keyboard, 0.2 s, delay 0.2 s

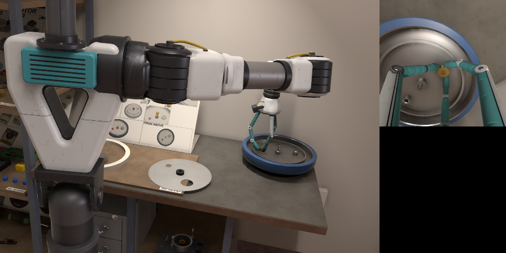R 323 575 1244, 0 100 0, -16 0 99, 23, tips 0 -16 197, 15 2 199, -15 18 199. Base. Camera 633, 3 38 92, 100 -8 0

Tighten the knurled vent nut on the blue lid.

> r8 z5 thumb 0 -3 1 index 3 5 1 middle 0 -4 0
